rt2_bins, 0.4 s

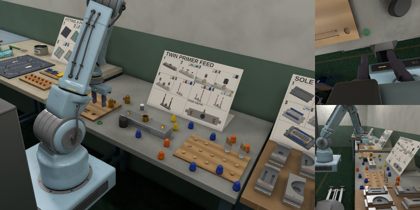R 381 180 124, -1 0 -100, 0 -100 0, 42. Base. Camera -341 -562 662, 76 45 -47, 54 -84 7

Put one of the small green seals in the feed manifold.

0 130 131 124 128 128 128 96 128 128 128
